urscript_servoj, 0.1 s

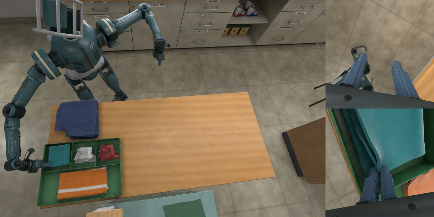R joints 35 67 -33 48 -81 80 0, 441 -585 45, 22 37 -90, 47 77 43, 6. L joints 97 100 -97 121 -91 90 -88, 307 447 175, 1 0 -100, 94 -34 1, 44. Torso joints 412. Base. Camera 938 -159 1323, -25 30 -92, 64 76 8
servoj([0.6175, 1.1609, -0.5804, 0.8385, -1.4213, 1.3933, -0.0009]) # right
rq_move(241) # right
servoj([1.7012, 1.7368, -1.6987, 2.1067, -1.5890, 1.5768, -1.5419]) # left
rq_move(153) # left
set_torso([0.412])
set_base([0.000, 0.000, 0.0000])

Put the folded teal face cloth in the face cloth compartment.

servoj([0.6118, 1.1636, -0.5750, 0.8342, -1.4116, 1.3934, -0.0103]) # right
rq_move(238) # right
